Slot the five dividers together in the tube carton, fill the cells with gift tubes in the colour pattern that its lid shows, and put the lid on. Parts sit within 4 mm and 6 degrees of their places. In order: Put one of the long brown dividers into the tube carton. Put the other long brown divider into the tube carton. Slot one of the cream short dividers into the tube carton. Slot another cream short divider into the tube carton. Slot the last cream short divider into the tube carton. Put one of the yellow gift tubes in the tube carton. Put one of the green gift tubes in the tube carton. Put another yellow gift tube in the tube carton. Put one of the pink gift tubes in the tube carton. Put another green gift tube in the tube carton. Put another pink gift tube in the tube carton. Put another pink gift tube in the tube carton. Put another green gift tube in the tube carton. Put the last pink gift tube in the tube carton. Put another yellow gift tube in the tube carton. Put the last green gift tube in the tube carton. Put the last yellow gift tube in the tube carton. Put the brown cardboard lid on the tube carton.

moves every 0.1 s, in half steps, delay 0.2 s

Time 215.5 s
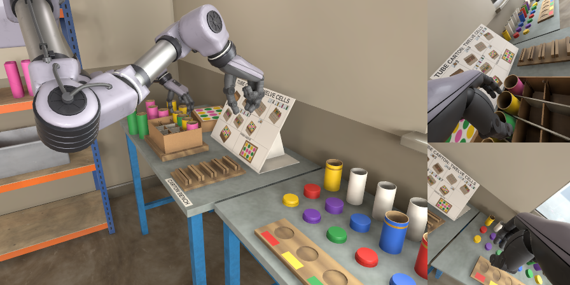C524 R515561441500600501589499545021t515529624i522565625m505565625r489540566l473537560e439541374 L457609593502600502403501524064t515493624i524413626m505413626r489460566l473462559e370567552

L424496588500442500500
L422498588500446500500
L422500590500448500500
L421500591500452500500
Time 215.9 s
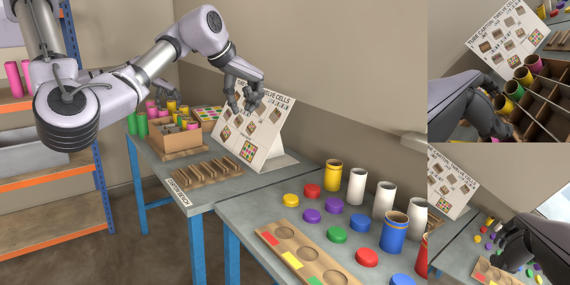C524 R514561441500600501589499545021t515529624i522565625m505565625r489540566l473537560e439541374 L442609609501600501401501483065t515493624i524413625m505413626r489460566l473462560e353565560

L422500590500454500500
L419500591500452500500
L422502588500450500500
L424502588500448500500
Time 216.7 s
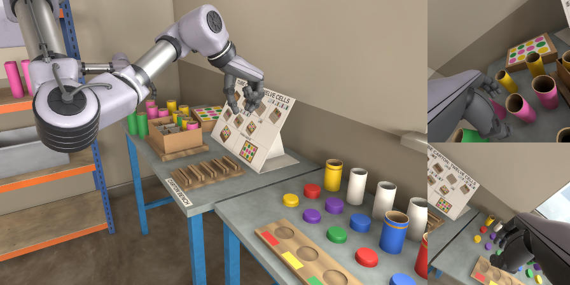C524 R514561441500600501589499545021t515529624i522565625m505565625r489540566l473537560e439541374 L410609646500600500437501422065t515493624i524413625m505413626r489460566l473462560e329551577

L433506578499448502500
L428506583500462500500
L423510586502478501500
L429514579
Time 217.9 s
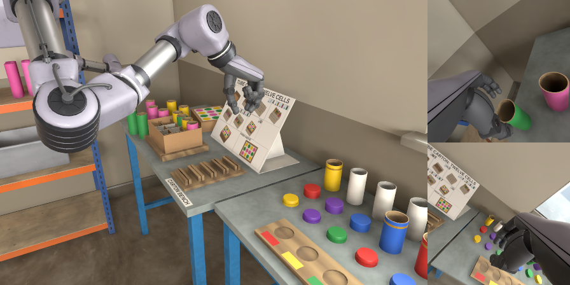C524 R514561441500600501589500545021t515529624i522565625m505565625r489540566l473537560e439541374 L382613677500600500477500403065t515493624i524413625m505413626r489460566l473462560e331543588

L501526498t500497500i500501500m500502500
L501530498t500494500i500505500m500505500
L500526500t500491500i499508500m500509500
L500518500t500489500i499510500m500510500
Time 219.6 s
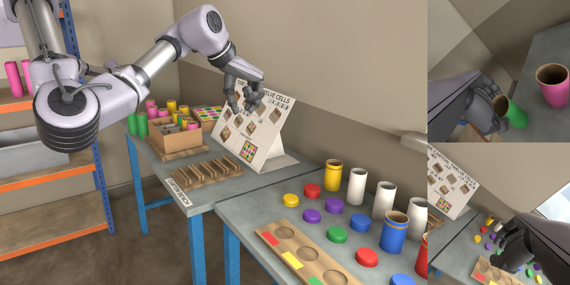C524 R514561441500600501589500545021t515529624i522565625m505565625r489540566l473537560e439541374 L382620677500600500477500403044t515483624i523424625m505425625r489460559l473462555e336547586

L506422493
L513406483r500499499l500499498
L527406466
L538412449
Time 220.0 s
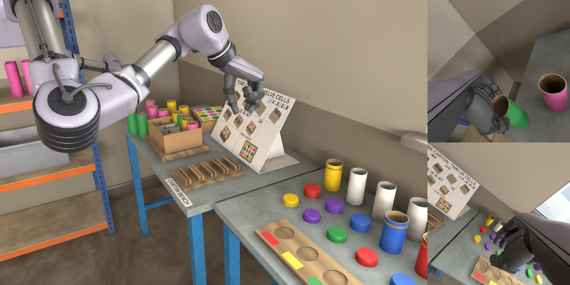C524 R514561441500600501589500545021t515529624i522565625m505565625r489540566l473537560e439541374 L383609676500600501477501403044t515483624i523424625m505425625r488459557l473461553e330542588

L549426433498498499500r500499499l500499499
L554438424499498496500
L560454416500496494500
L561468414502496492500
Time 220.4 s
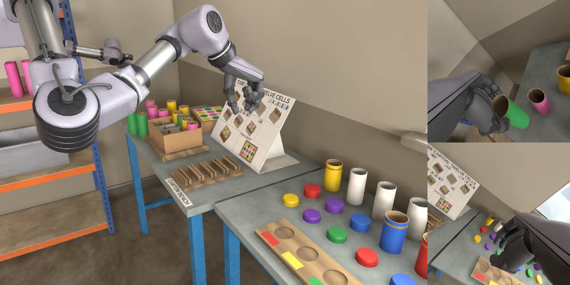C524 R514561441500600501589500545021t515529624i522565625m505565625r489540566l473537560e439541374 L391592665500600501478501402044t515483624i523424625m505425625r488458556l472460551e319530593

L566480409503494490500
L567488407502494492500
L566494409502496494500
L566498409502496494500
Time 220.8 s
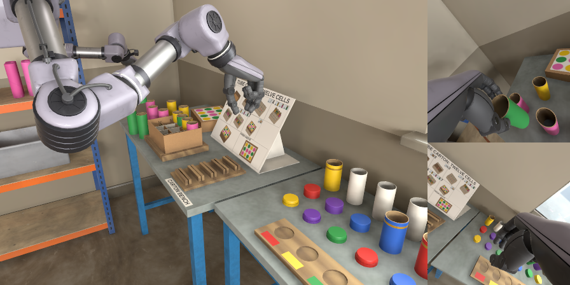C524 R514561441500600501589500545021t515529624i522565625m505565625r489540566l473537560e439541374 L404586647506600504482505402044t515483624i523424625m505425625r488457556l472460551e319536588

L566500409502496492500
L565502407502496492500
L567502407503494490500
L564502408503494490500
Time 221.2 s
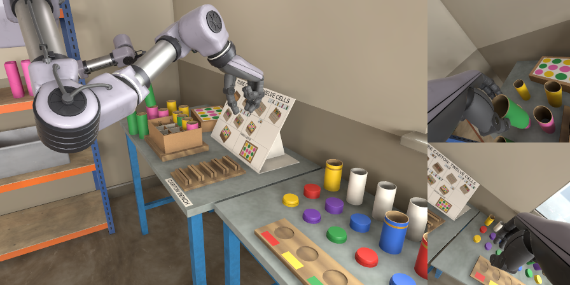C524 R514561441500600501589500545021t515529624i522565625m505565625r489540566l473537560e439541374 L417585629511599506485507401044t515483624i523424625m505425625r488457556l472460551e335558569

L563502412
L560504417
L548504437500500500500
L531502457
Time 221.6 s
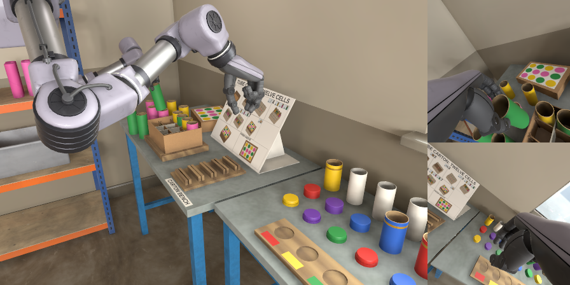C524 R514561441500600501589500545021t515529624i522565625m505565625r489540566l473537560e439541374 L430585611516598508488510401044t515483624i523424625m505425625r488457556l472460551e355570542

L514502479
hold
L501500498
L500500500
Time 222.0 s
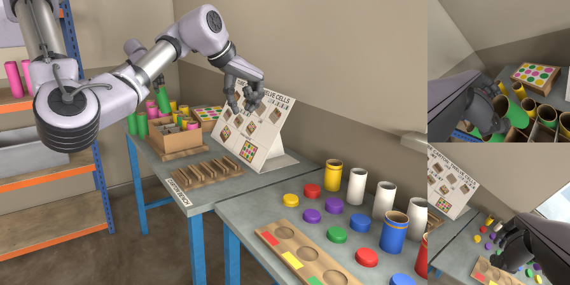C524 R514561441500600501589499545021t515529624i522565625m505565625r489540566l473537560e439541374 L436586603515598508489510401044t515483624i523424625m505425625r488457556l472460551e365570528

L500502500
L500510500501500502500
L500520500
L504534501
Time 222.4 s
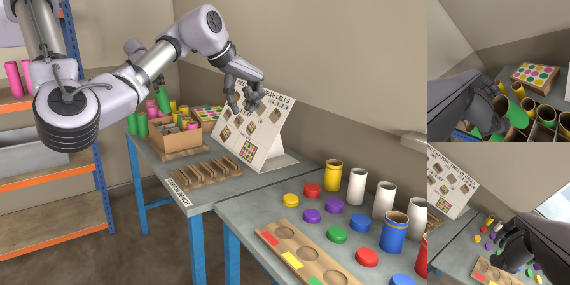C524 R514561441500600501589499545021t515529624i522565625m505565625r489540566l473537560e439541374 L436586603515598508488510401044t515483624i523424625m505425625r488457556l472460551e365570528

L505542506
L504544507
L502540507
L496532505
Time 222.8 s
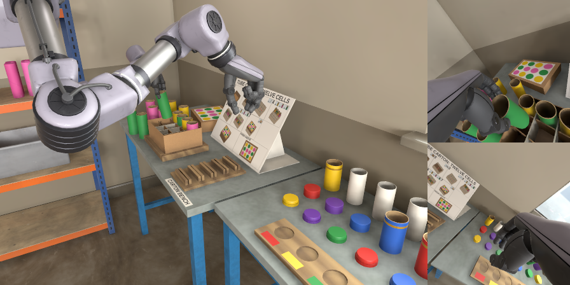C524 R514561441500600501589500545021t515529624i522565625m505565625r489540566l473537560e439541374 L437593603514599509488510401044t515483624i523424625m505425625r488457556l472460551e364570528

L493524502
L492520500499500502500
L496522499498500506500
L513530506494500513500
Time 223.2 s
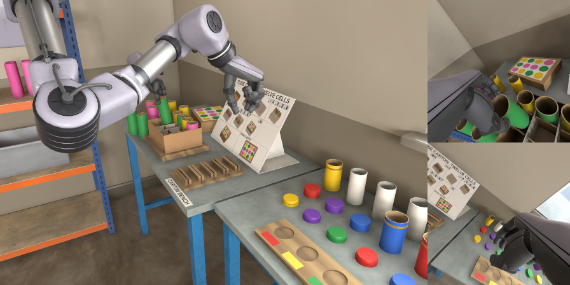C524 R514561441500600501589500545021t515529624i522565625m505565625r489540566l473537560e439541374 L436600604514599509488510401044t515483624i523424625m505425625r488457556l472460551e362570528

L528540510491500518500
L532552512490500520500
L522562509493500517500
L510562503495500509500
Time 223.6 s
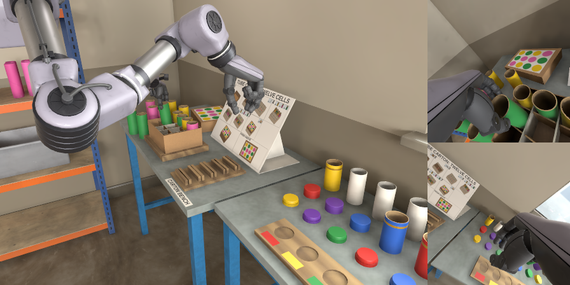C524 R514561441500600501589499545021t515529624i522565625m505565625r489540566l473537560e439541374 L439607605505600504488505401044t515483624i523424625m505425626r488457556l472460551e366570531

L504552501
L500532500500500500500
hold
hold
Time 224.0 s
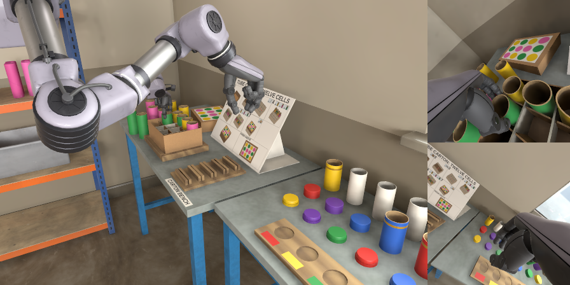C524 R514561441500600501589499545021t515529624i522565625m505565625r489540566l473537560e439541374 L441618606499600501488501401044t515483624i523424625m505425626r488457556l472460551e371569534

hold
Lt500494499i500503500m500503499
Lt500501500i500501500m500501500
Li500499500m500499500
hold
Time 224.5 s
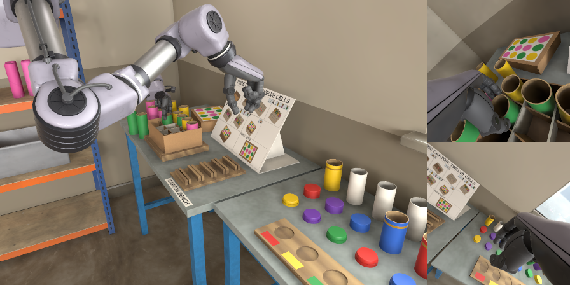C524 R514561441500600501589499545021t515529624i522565625m505565625r489540566l473537560e439541374 L441619606499600501487501401044t515483624i523424625m505425626r488457556l472460551e371569534

Lt501500500i500498500m500498500
Lt500501500
Lt500504500i500496500m500496500
hold
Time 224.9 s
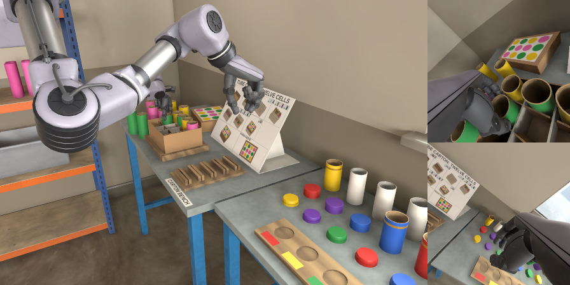C524 R514561441500600501589499545021t515529624i522565625m505565625r489540566l473537560e439541374 L441619606499600501487501401047t515485624i523422625m505423626r488457556l472460551e371569534

Lt500502500i500498500m500496500r500501504l500501503
Li500499500r500502506l501502505
L500492500r500503507l501502506
L500474500r500501505l500502505
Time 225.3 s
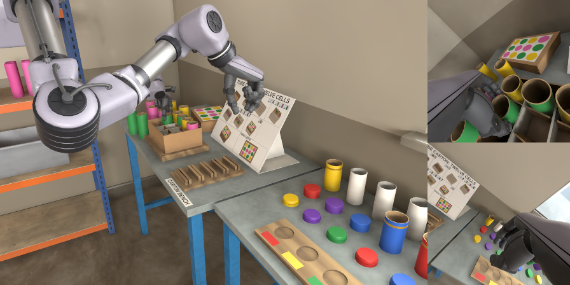C524 R514561441500600501589500545021t515529624i522565625m505565625r489540566l473537560e439541374 L441619606499600501487501401054t515488624i524419625m505419626r488458556l472460551e371569534

L495464509r500500504
L488468526l500500502
L477478551500506500500t500503500i500497500m500497499r500500502
L464486573500518500500t500505500i501495500m500495499l500500501
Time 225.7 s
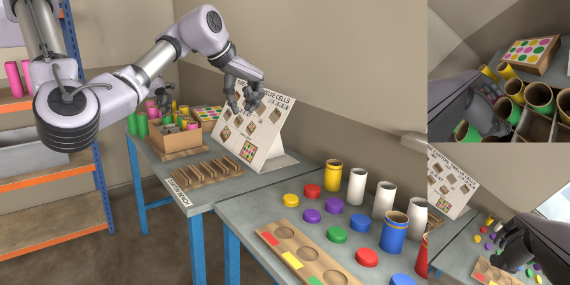C524 R514561441500600501589499545021t515529624i522565625m505565625r489540566l473537560e439541374 L441615606499600501487501401055t515488624i524418625m505418626r489460564l473463558e371569534

L455490591500528500500m500496500
L451494596500532500500
L453494597498534499500
L452498599498532499500
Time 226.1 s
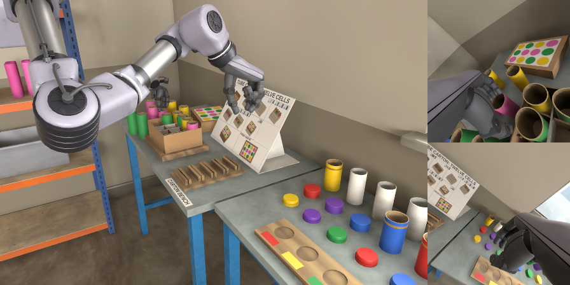C524 R514561441500600501589499545021t515529624i522565625m505565625r489540566l473537560e439541374 L434612620499600501477501403063t515492624i524414625m505414625r489460566l473462559e363569547

L452500599500532500500
L453500597501532498500
L455500591499536498500
L459500584499538498500
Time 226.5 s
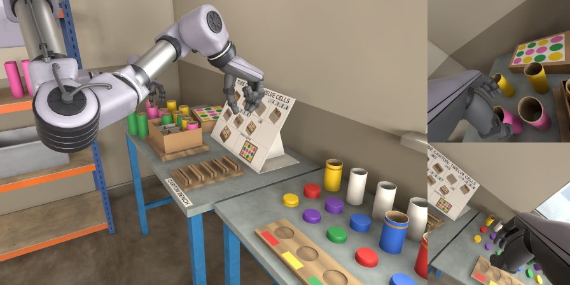C524 R514561441500600501589499545021t515529624i522565625m505565625r489540566l473537560e439541374 L424611640499600500455500411065t515493624i524414625m505413625r489460566l473462559e349562567

L463502577501530498500
L463504575501518498500
L468508568
L474510553500502500500
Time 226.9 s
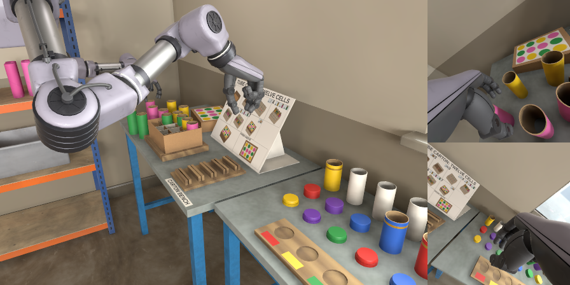C524 R514561441500600501589499545021t515529624i522565625m505565625r489540566l473537560e439541374 L416611658500600500434500425065t515493624i524414625m505413625r489460566l473462559e343552582

L485510531
L492506512
hold
hold
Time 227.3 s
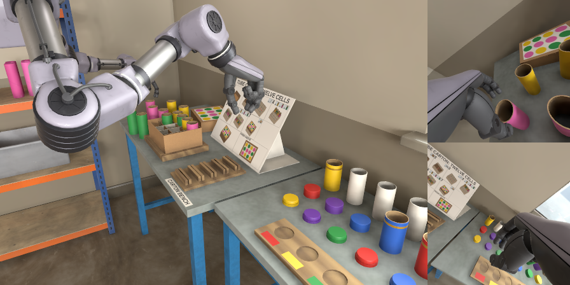C524 R514561441500600501589499545021t515529624i522565625m505565625r489540566l473537560e439541374 L410613668500600500431500427065t515493624i524414625m505413625r489460566l473462559e346548587

hold
L502514501
L502526501t500497500i500502500m500502500
L502532499t500494500i499506500m500505500
L501528498t500491500i499509500m500508500
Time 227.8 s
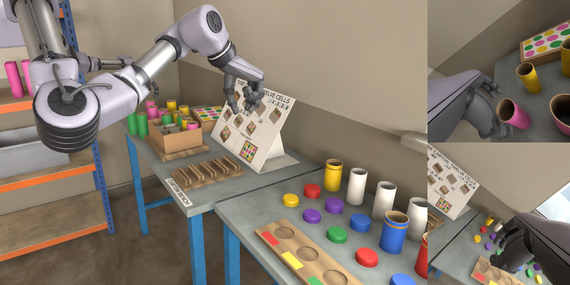C524 R514561441500600501589500545021t515529624i522565625m505565625r489540566l473537560e439541374 L410614669500600500432500427065t515493624i524414625m505413625r489460566l473462559e346548587

L500518500t500489500i499511500m500510500
L499510502t500489500i499511500m500511500
Lt500499500i500501500m500501500
Lt501495499i500501500m500500499r500500499l500500499
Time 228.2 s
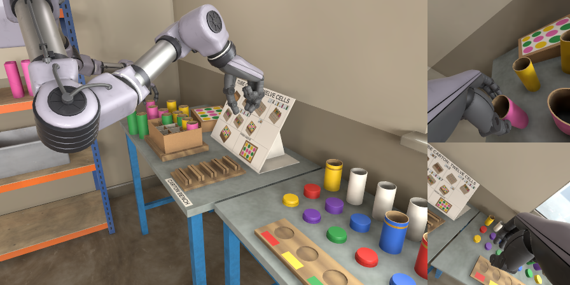C524 R514561441500600501589499545021t515529624i522565625m505565625r489540566l473537560e439541374 L410620669500600500432500427048t515485624i523422625m505421626r489460566l473462559e350550586

L499504498t501490498i500502499m500501498r500500497l500500497
Lt501490499i500504500m500503499
Lt501489499i499507499m500506499r500500497
Lr500500497l500500498
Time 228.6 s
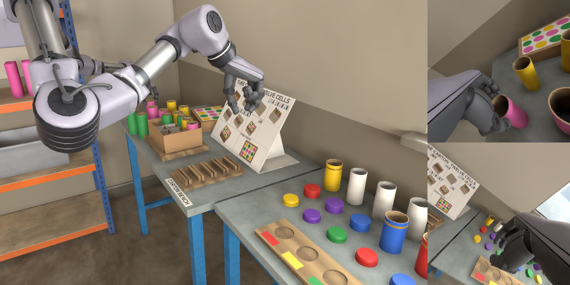C524 R514561441500600501589499545021t515529624i522565625m505565625r489540566l473537560e439541374 L410620669500600500432500427045t515483624i523423625m505423625r489460565l473462558e351550586

Li499508499l500500498
Lr500500497l500500498
Lt501488498r500499497l500499498
L500496500
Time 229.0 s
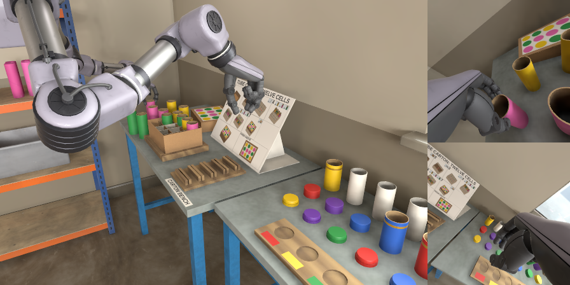C524 R514561441500600501589499545021t515529624i522565625m505565625r489540566l473537560e439541374 L410620669500600500432500427044t515483624i523424625m505424625r489460561l473462555e351550586

L500476500i500506499r500499498l500499498
L500448500
L501418496r500499498l500499498
L505396491
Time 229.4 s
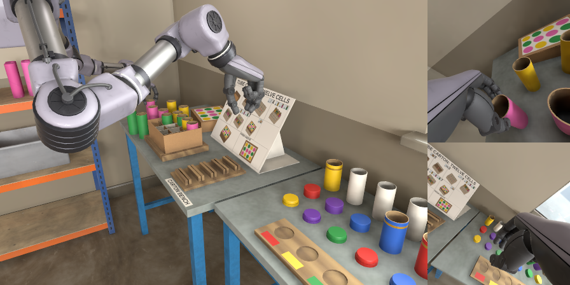C524 R514561441500600501589500545021t515529624i522565625m505565625r489540566l473537560e439541374 L410619669500600500432500427044t515483624i523424625m505424625r488459558l473461553e349549587

L508388481
L513392470500502500500
L518414461500508500500
L520436454502518501500
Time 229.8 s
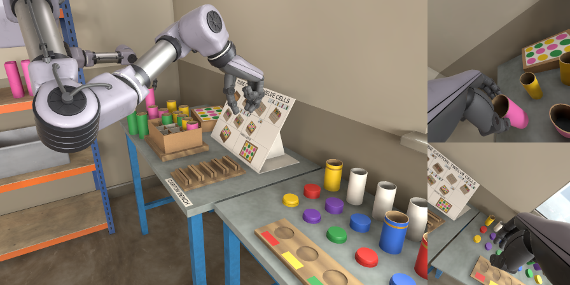C524 R514561441500600501589499545021t515529624i522565625m505565625r489540566l473537560e439541374 L411599667500600501432500427044t515483624i523424625m505424625r488458556l472461551e338543591

L526458439504536501500
L533472424506550502500
L540488407505554504500
L546496395505552504500
